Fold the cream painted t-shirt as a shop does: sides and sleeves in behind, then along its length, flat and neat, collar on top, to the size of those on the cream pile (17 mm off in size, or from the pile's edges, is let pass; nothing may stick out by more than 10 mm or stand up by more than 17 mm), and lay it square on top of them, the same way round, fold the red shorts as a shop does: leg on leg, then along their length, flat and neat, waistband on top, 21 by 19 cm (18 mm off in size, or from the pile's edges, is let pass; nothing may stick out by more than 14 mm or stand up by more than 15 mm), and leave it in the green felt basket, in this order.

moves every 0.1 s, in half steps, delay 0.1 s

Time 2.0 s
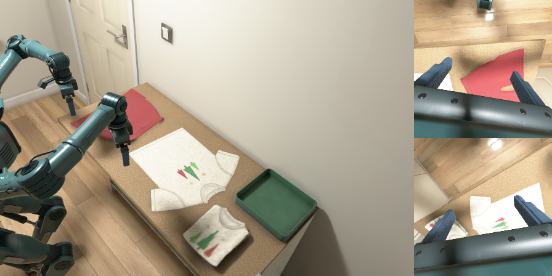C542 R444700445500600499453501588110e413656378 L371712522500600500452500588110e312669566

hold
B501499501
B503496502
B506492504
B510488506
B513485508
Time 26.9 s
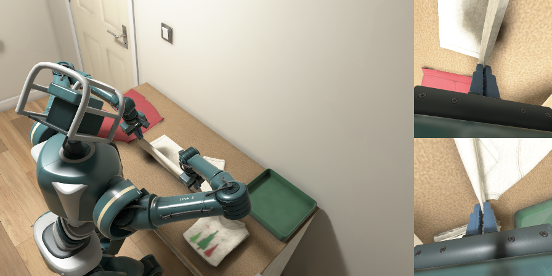C542 R514750451518597518567475569005e536668379 L444750519518597518432525431003e366680536

R477536474495500506500 L474536475493500506500
R476534476497500503500 L476534476
R478532477497500501500e508526501 L477532479
R479532478497500501500e510536498 L479530479499500502500
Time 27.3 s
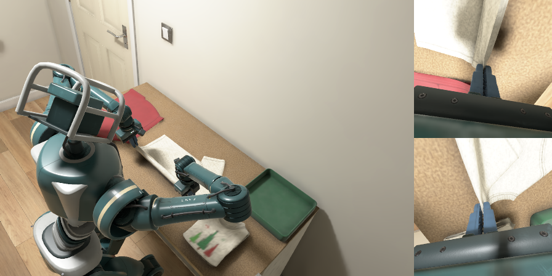C542 R508758446514598515568480570005e538672380 L438758514515598515432521430003e365684537

R480528480 L480528480
R481526483499500502500 L480526480498500504500
R481524483 L481524483
R484524482499500502500 L483524484497500501500
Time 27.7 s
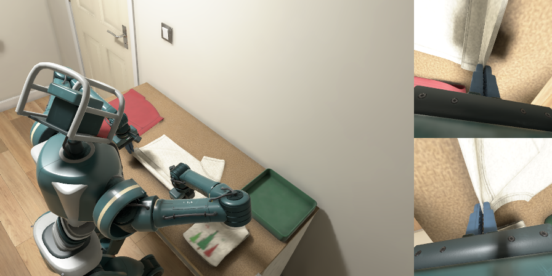C542 R504764441513598514568481570005e539678380 L434764509513598514432519430003e365687537

R486522483e503524499 L485522484497500501500
R487520485497500501500e505530498 L484520486
R488518488e505528498 L488516488
R492510494 L493510492499500502500
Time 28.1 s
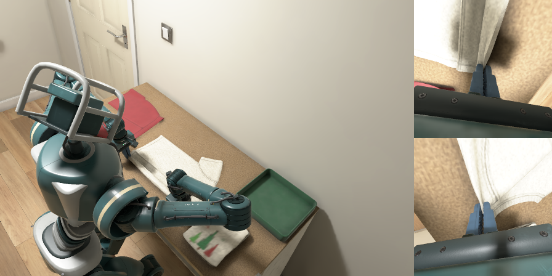C542 R501769438512598512569483571005e540683380 L431768506513598513431518429003e364689537

hold
hold
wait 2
R501500498500500500517 L500500500500500500519
hold
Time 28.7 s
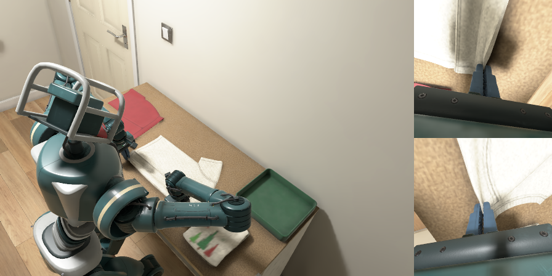C542 R500769437512598512569483571005e540685380 L430769505512598513431517429003e365690537

R500500500
hold
hold
hold
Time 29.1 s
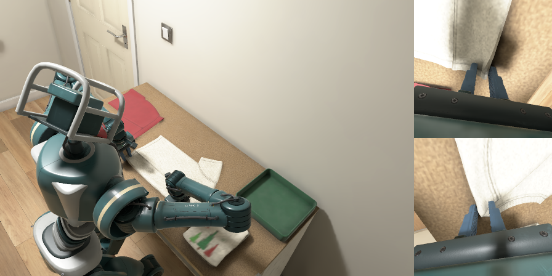C542 R500769437512598512569483571022e540685380 L430769505512598513431517429022e365690537

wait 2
R500490500498500504512 L500490500497500501512
R498478499496500505500 L498478499496500505500
R499472497493500506500 L498472499495500506500
R498472499493500506500 L500472500493500506500e499478497
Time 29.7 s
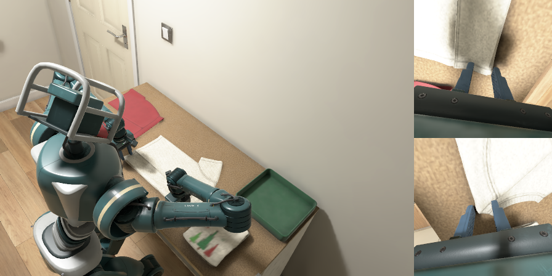C542 R500766437510599510569486571034e540684379 L430766505510599510431514429034e364689537

R500472500494500508500 L498472499492500507500
R498472499492500507500 L498472499492500507500
R500472500492500507500 L500472500492500507500
R500474500492500507500 L502474501492500507500
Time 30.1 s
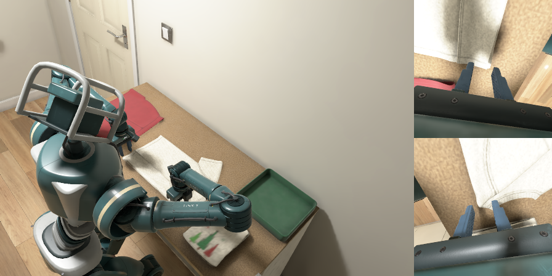C542 R500760437505600505570493571034e540680377 L430760505505600505430507428034e364685537

R506474507495500506500 L505474504495500506500
R510474516497498503500 L509474509
R520474533497498501500 L520476520499498502500
R531476549 L527476528
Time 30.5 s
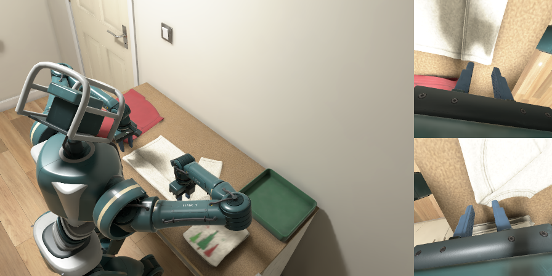C542 R501754439501600501569498572034e539678377 L431754507501600501431502428034e364682536

R542478563499498502500e496486538 L536478536497498501500
R547480572e495486546 L540480542
R548482579500498500500 L543482546500498500500
R546486578500498500500 L544486544500498500500e532486501
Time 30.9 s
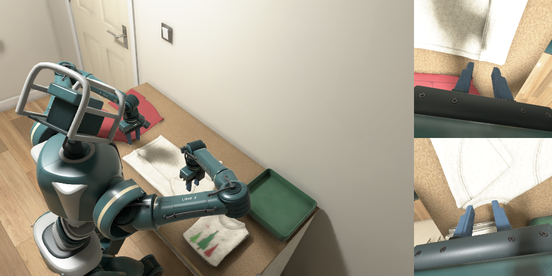C542 R511750454500600500568500573034e538675385 L439750515501600500432500427034e368680537

R545492575500498500500 L543494541500498500500
R543498570500498500500 L540498538500498500500
R539502568 L536502536
R536502567 L534502535
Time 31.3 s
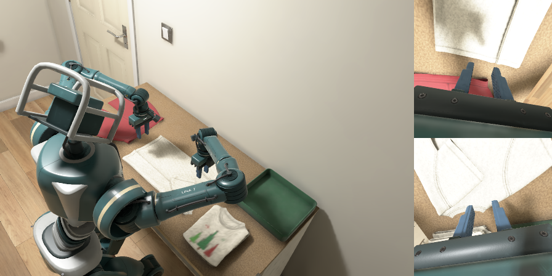C542 R520748470500600499567501574034e537676397 L448748524500600500433500426034e375679537

R535504564 L533504533500498500500
R535504562503498499500 L532506532
R534508561 L532508532
R533510559 L530508531
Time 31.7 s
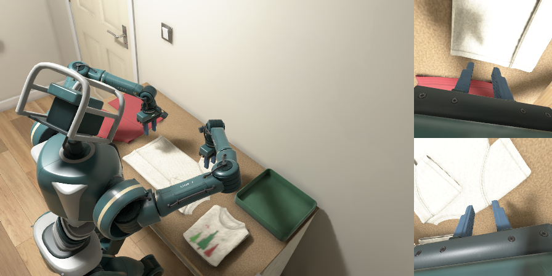C542 R528749486500600500567500575034e533680412 L456750532500600499433499425034e383680538

R531510558 L529510528
R528512554 L525512527
R527512552 L523512526
R526512549 L524512524501498498500e523498497
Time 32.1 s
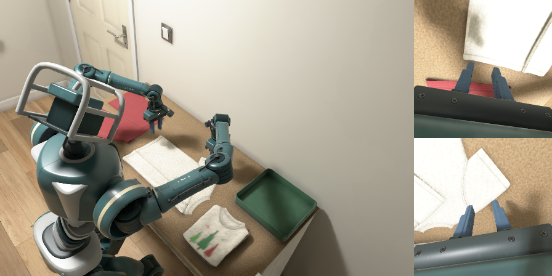C542 R535752498500600500567500575034e527685424 L462752539500600500433499425034e389682538

R524514544500498500500 L521514521e523500497
R520514538 L520512518
R512508523 L510508511
R503502508
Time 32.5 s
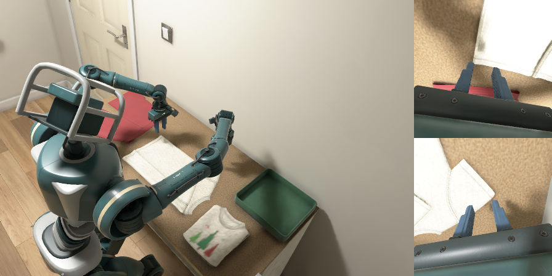C542 R538754506499600500566501575034e521690433 L465754542500600500434500425034e392682538

hold
L500500500
R503504499 L500504500
R499518497 L497518501
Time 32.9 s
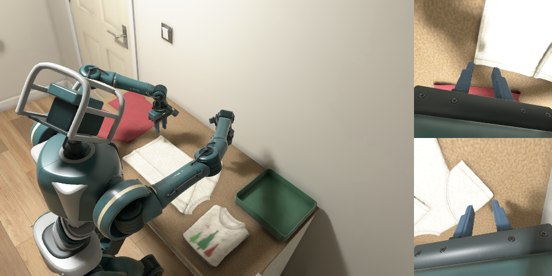C542 R539754506500600500566500575034e520690434 L466754543500600500434500425034e393682538

R497536497 L496536500
R497546497 L493548501
R497548497 L493548501
R498544499 L496544500
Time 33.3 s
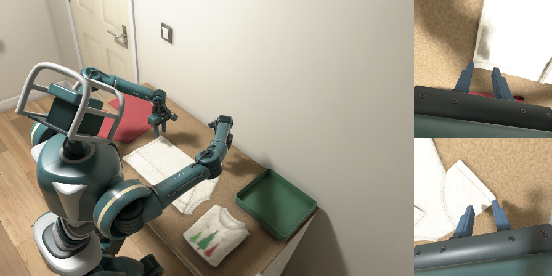C542 R538762505500600500566500575034e521693433 L464762543500600500434500425034e393685538

R498540499 L498536499
R500532500 L500530500
R500526500 L500524500
R500518500 L500518500
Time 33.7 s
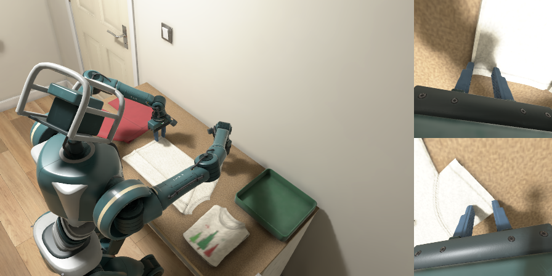C542 R538770505500600500566500575034e520698434 L464770543500600500434500425034e394689538

R500512500 L500510500
R500506500
hold
hold
R495504496500500500490 L495504496500500500490
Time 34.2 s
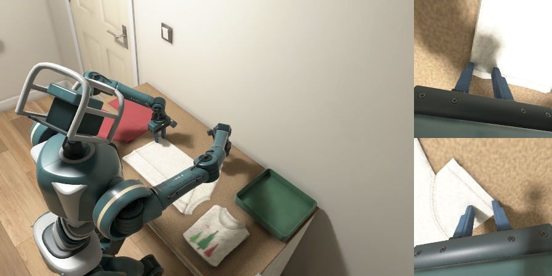C542 R538772505500600500566500575034e520699434 L464771543500600500434500425034e394690538

R492504490500500500490 L491504491500500500490
R489502486500500500490e515486487 L488504488500500500490
R488504488500500500490 L490504489500500500490
R491504491499500502490 L493504492499500502490
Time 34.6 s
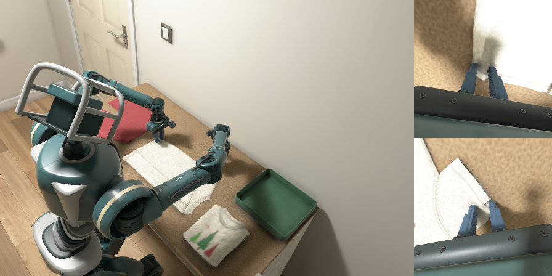C542 R536772504500600501566499575022e522698432 L463771541501600500434501425022e393690539

R497502497497500501493 L497504497499500502492
R498504499497500501494 L498504499500500500494
R498504499500500500500
R498504499500500500495
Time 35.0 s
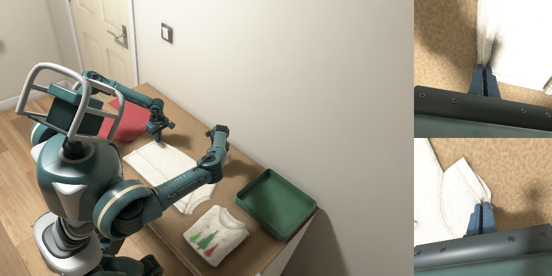C542 R535772503500600500566500575004e523697431 L462771540500600500434501425004e392690539

hold
R500504500
hold
hold
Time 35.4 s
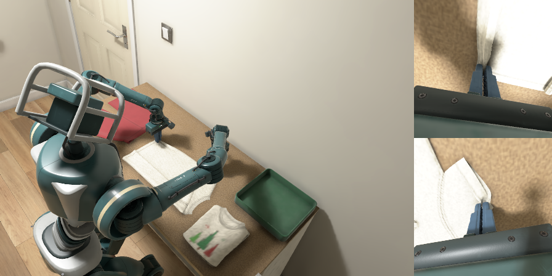C542 R535772503500600500566500575002e523697431 L462771540501600501434501425004e392690539

R497490497501500498500 L498500499500500500500
R494476493503502497500 L498496499503500499500
R492466490503502497500 L496490498504500495500
R490462489503502497500 L496488498504502495500
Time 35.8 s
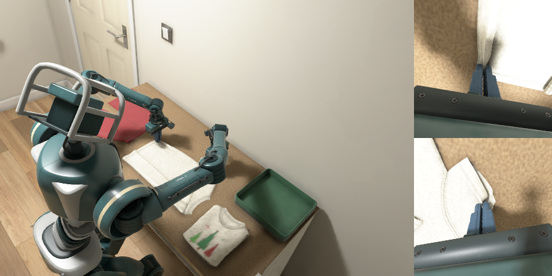C542 R535769502502600502567498575002e525694429 L462771540501600502434502425004e391689539

R486462487503502497500 L496488498504502495500
R483462484504502495500 L497486497507502494500
R480460480504500495500 L495486496508500493500
R478458477504500495500 L495486496508500493500
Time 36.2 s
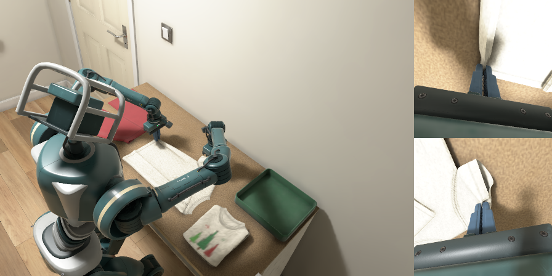C542 R531760498505600505567493574002e528688424 L461768539506600506433509426004e388688539

R473458472505500494500 L494488495508500493500
R469458466508500493500 L493488492509500491500
R466462463508500493500 L490488489509500489500
R463468461507500494500 L490490489511500490500e478490499
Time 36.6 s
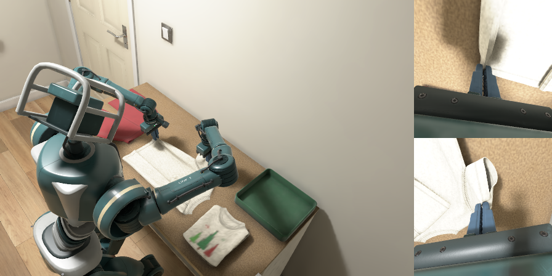C542 R525751492510599510566486573002e531679415 L459765538513598513434518427004e383686539

R461478460507500494500 L489492491511500490500e481490498
R461484456506500492500 L487494490511500490500
R457488454506500492500e501472468 L486494487512500488500
R457492454508500493500e500474471 L488496488512500488500
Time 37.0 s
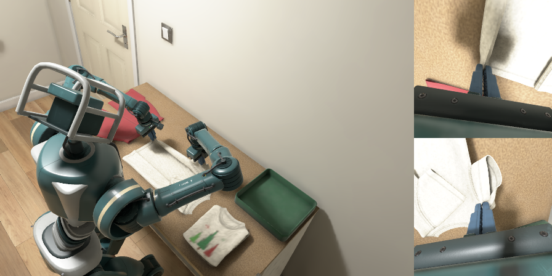C542 R517746482515597516565478572002e533673407 L457763535520596521436530429004e378685539

R459504455507500494500 L490500489511500490500
R462514458504500495500 L493502492509500491500
R463526461504502495500 L492506494509500491500
R464532464504502495500 L494508495509500491500
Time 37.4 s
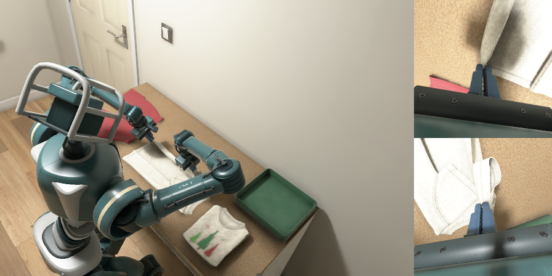C542 R508748473520596521564471571002e534669401 L455763533528592529439540432004e373686538

R467536467504500495500 L494508493508500493500
R473536472 L496508494507500494500
R477536474501500498500 L496508494507500494500
R478536477501500498500 L496508494505500494500
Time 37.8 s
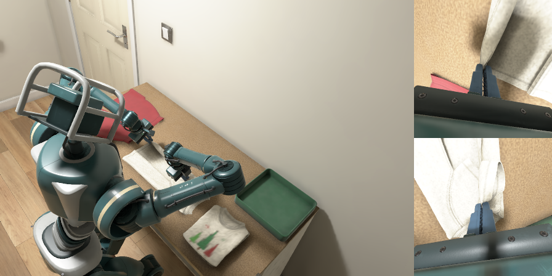C542 R501755466522595523564468570002e534671402 L454765532533588534441548435004e371688538

R479540478 L495510496504500495500
R484538482501500498500e499518517 L497510497503500497500
R487536485e499516517 L497510497503500497500
R488532488 L496508498503500497500
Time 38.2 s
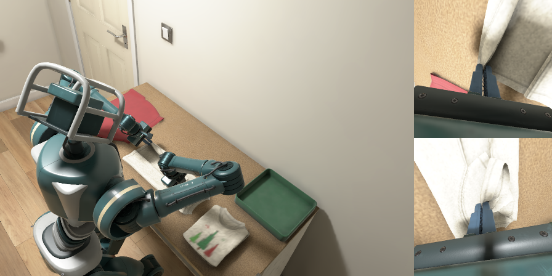C542 R497765461524594524563466570002e535677406 L453767531536585537443552437004e371691538

R493520492 L498506499
L500502500
hold
R500500500503500499500
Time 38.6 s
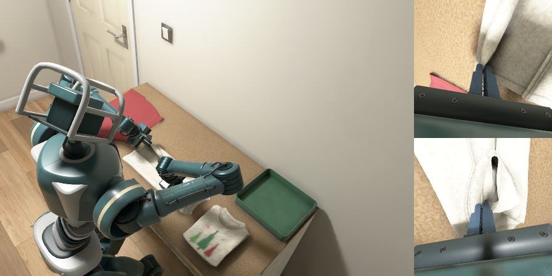C542 R496767460524594524563467570002e535678407 L453768530537585538443553437004e371691539

hold
R500500500500500500500
hold
hold
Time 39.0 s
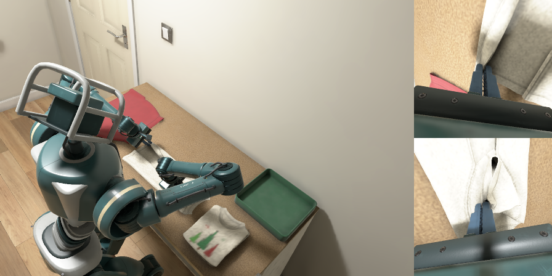C542 R496767460524594525563466570002e535679407 L453768531537585538443553437004e371691539

hold
R500500500500500500516 L500500500500500500516
hold
hold
hold
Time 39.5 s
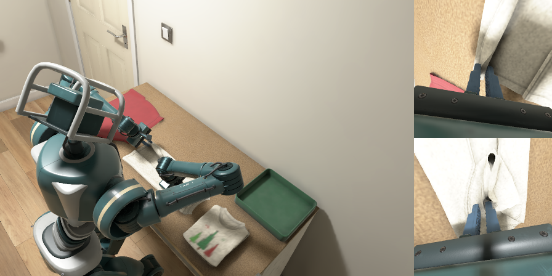C542 R496767460524594524563466570016e535679407 L453768531537585538443553437015e371691539

hold
hold
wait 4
R499492497497500503516 L497494497497500501514
R494486495496500505500 L493488492
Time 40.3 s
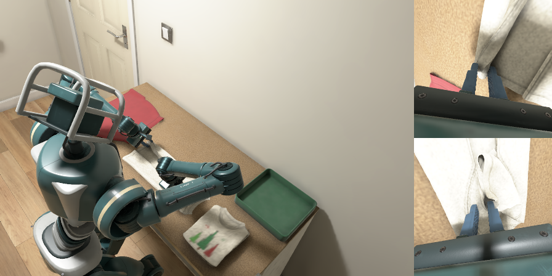C542 R496767460524594524563466570018e535679407 L453768531537585538443553437020e371691539

R491480491495500506500 L490480489497500503500
R490478489491500509500 L486478487495500506500
R487472485488500512500 L481472485487500514500e491474496
R483470484484500515500 L473466481480500520500e494466493
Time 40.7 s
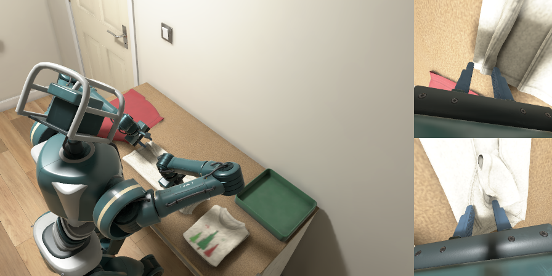C542 R494762458518597519565474571034e535675403 L450763528533588534441548435034e368687538

R485468484484500517500 L470462480479500521500
R488468488484500515500 L470460480477500522500
R493468492485500513500 L473458483477500522500
R495468496488500512500 L474458488479500521500
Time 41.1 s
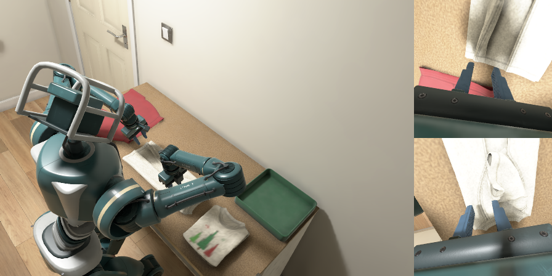C542 R491756455508599509567488573034e535672401 L444756524521596521436529429034e366682537

R497472497491500509500 L475464491483500519500
R496476498492500507500 L482468492487500514500
R498486499e496490498 L489480495491500509500
hold
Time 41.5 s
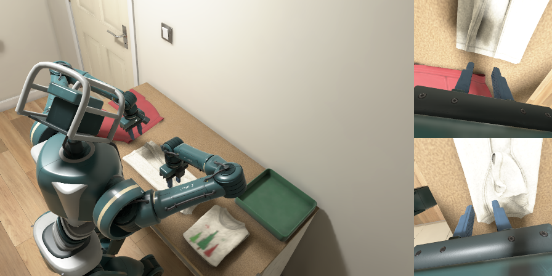C542 R490750454501600501568499574034e535671399 L439748521508599508433511426034e364679536

hold
hold
R511508514500500500488 L516512509493500506500
R523518526501500498500 L531526519487500514500e555496510
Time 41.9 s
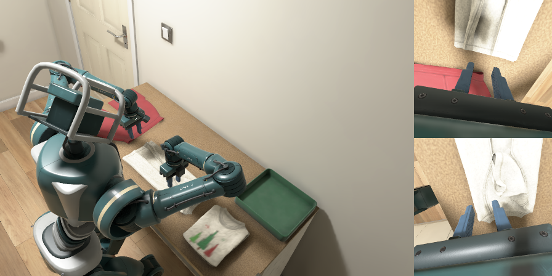C542 R490749454500600500568500574034e535670399 L439747521506600506433509426034e364679536

R529528533503500497500 L540536523482500520500e576502511
R528532535 L541540521479500521500e582510509
R524536530503500497500 L534544518477500522500e576518506
R520540524504500495500 L526546514477500522500
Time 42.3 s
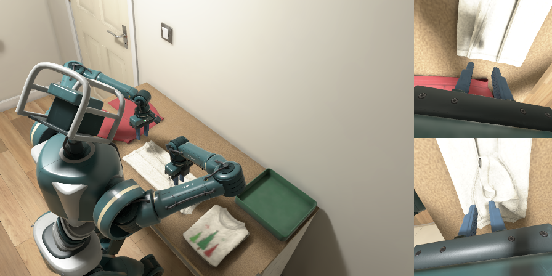C542 R495755461502600502567498574022e535673402 L447754526492599493433490426034e379680538

R515542516 L519546511481500518500
R509542509 L512542508486500511500
R505540504 L505538504491500509500
R503534503 L504532502495500506500
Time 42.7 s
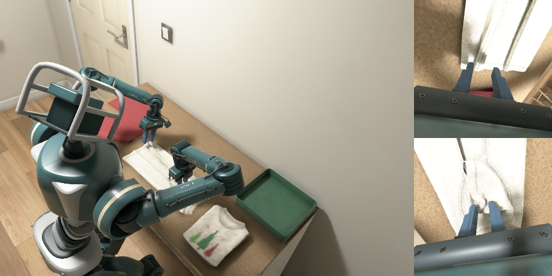C542 R499764464503600503567495574022e535678406 L451764528479595478436470429034e392686538

R502520501 L502518501
L500506500
hold
R500500500
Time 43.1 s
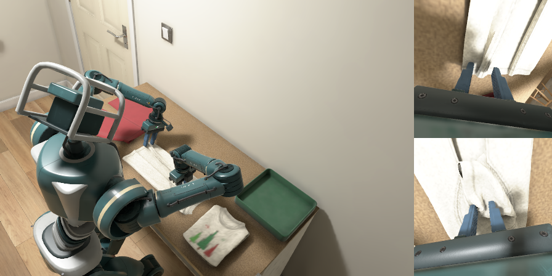C542 R499769465504600503567495574022e535681407 L451768529476594476437466430034e395689538

hold
hold
R500500500500500500490 L494500495
R500500500500500500490 L488500488
R500500500500500500492 L485500484
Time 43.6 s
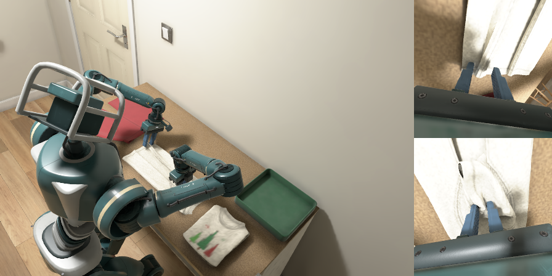C542 R499769465504600504567495574013e535681407 L450768528476594476437466430034e394689538

R500500500500500500494 L481500483
R500500500500500500494 L480500480
L480500480
L480500480
